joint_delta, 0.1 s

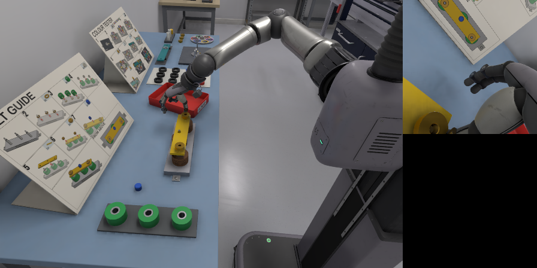R joints 118 68 48 112 59 49 -118, 517 -257 888, 0 0 -100, 100 -9 0, 60, tips 10 2 104, 20 75 105, 5 74 105, -8 34 55. Torso joints 745. Base. Camera 374 466 1396, 5 -77 -64, -100 -9 3

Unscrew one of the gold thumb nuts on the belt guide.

R488459508488498501535493t503507500i500500500m500500500 B500500500
